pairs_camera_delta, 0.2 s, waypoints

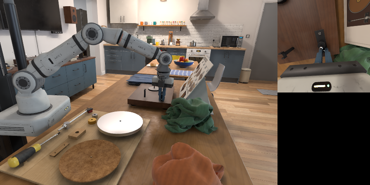R 130 32 947, -2 94 33, 93 14 -35, 8. Base. Camera 401, 2 -94 -33

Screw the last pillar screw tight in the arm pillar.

position x=+0 y=+0 z=+0 grip=+15 | base forward=+0 left=+0 turn_left=+0.0
